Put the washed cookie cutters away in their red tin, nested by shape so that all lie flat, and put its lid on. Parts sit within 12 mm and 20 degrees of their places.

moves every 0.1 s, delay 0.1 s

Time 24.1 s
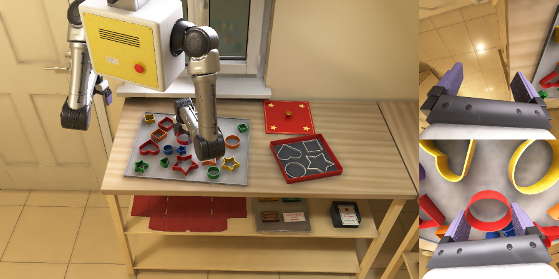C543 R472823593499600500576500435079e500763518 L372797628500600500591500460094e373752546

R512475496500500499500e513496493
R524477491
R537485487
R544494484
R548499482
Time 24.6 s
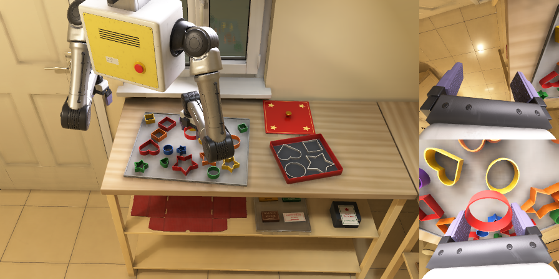C543 R484813588500600500576500435079e508760513 L372796628500600500591500460094e373752546

R548500481
R548499480
R547499481
R548499482e538470486
R549499483
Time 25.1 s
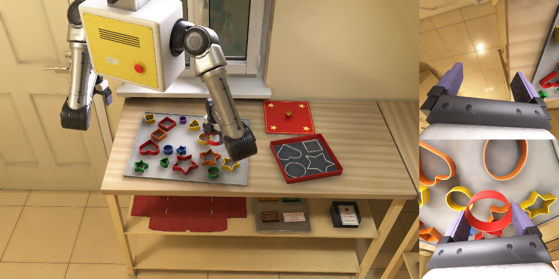C543 R509812578500600500576500435079e527747502 L372797628500600500591500460094e373752546

R549499482
R547498481
R548498480
R549499480
R549500482
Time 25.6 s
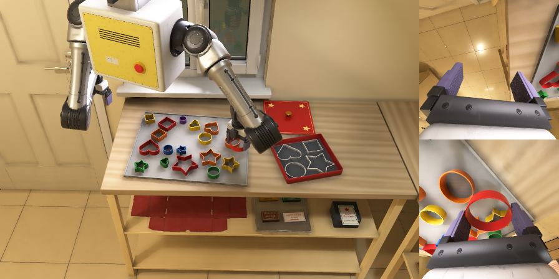C543 R535811568500600500576500435079e545730497 L372797628500600500591500460094e373752546

R548500483
R548500482
R549500482
R548500482
R547500481
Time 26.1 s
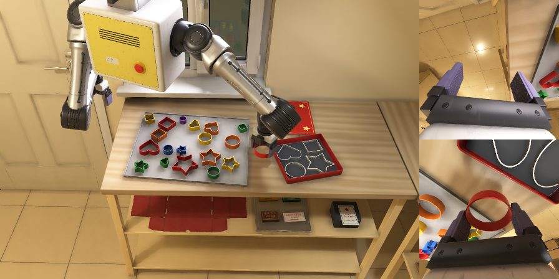C543 R561811559500600500576500435079e557713497 L372797628500600500591500460094e373752546

R546501481
R546502482
R543502485
R538503487
R531507489
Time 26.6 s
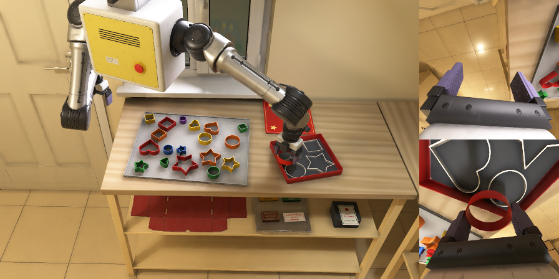C543 R585812550500600500576500435079e565703501 L372797628500600500591500460094e373752546

R524512491
R514515494
R506517497
R501514499
R500510500
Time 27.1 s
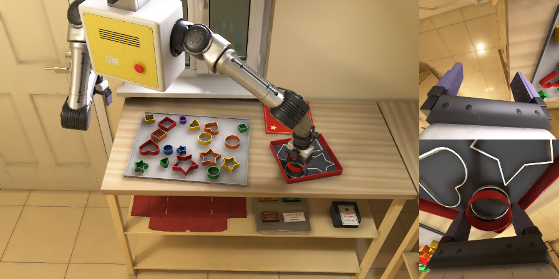C543 R594819546500600500576500435079e564709503 L372797628500600500591500460094e373752546

R500505500
hold
hold
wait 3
R500501499
R500501497
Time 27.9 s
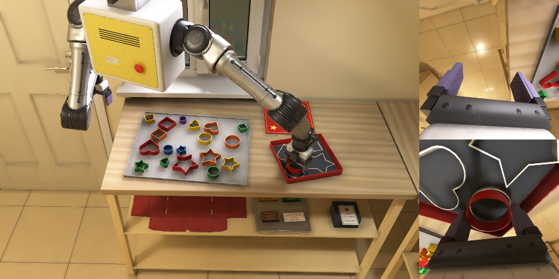C543 R594821546500600500576500435079e563712503 L372797628500600500591500460094e373752546

R499502495
R499504496
R499505497
R499505499
R500505500
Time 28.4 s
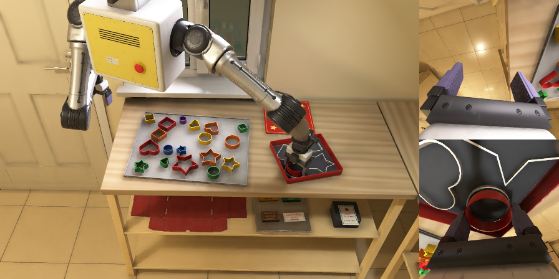C543 R593823544500600500576500435079e562713503 L372797628500600500591500460094e373752546

R500506500
R500506500
R500505499
R500504500
R500503500
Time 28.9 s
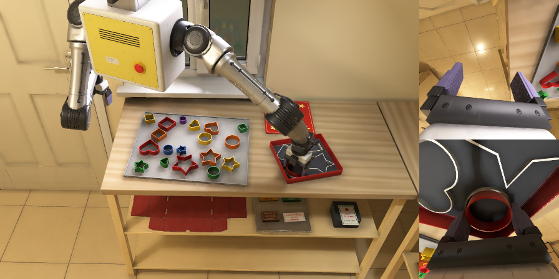C543 R593826544500600500576500435079e561716504 L372797628500600500591500460094e373752546

R500502500
R500501500
hold
hold
R500501500500500500509
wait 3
